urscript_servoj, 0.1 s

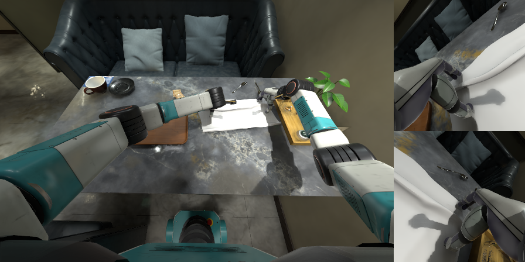R joints 36 31 -17 60 45 -53 -16, 641 -365 15, 0 1 -100, 99 17 0, 82, tips 15 -4 122, 23 93 122, 6 93 123, -8 31 77, -18 32 69. L joints 56 6 -79 68 15 -72 81, 597 -59 16, 4 0 -100, -98 -17 -4, 73, tips 15 -2 122, 24 -90 123, 7 -90 123, -8 -31 78, -18 -32 71. Torso joints 409. Camera 114 1 563, 53 1 -85, 2 -100 0
servoj([0.6360, 0.5482, -0.2932, 1.0511, 0.7820, -0.9314, -0.2725]) # right
rq_move(31) # right
set_thumb([0.015, -0.004, 0.122]) # right
set_index([0.023, 0.093, 0.122]) # right
set_middle([0.006, 0.093, 0.123]) # right
set_ring([-0.008, 0.031, 0.077]) # right
set_little([-0.018, 0.032, 0.069]) # right
servoj([0.9839, 0.0985, -1.3827, 1.1947, 0.2586, -1.2638, 1.4072]) # left
rq_move(56) # left
set_thumb([0.015, -0.002, 0.122]) # left
set_index([0.024, -0.090, 0.123]) # left
set_middle([0.007, -0.090, 0.123]) # left
set_ring([-0.008, -0.031, 0.078]) # left
set_little([-0.018, -0.032, 0.071]) # left
set_torso([0.409])

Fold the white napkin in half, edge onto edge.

servoj([0.6337, 0.5446, -0.2928, 1.0405, 0.7858, -0.9177, -0.2821]) # right
rq_move(129) # right
set_thumb([0.016, 0.020, 0.122]) # right
set_index([0.023, 0.082, 0.124]) # right
set_middle([0.006, 0.082, 0.122]) # right
set_ring([-0.008, 0.030, 0.073]) # right
set_little([-0.016, 0.031, 0.065]) # right
servoj([0.9791, 0.0953, -1.3879, 1.1865, 0.2491, -1.2565, 1.4140]) # left
rq_move(54) # left
set_thumb([0.016, -0.003, 0.123]) # left
set_middle([0.006, -0.090, 0.123]) # left
set_little([-0.018, -0.033, 0.071]) # left
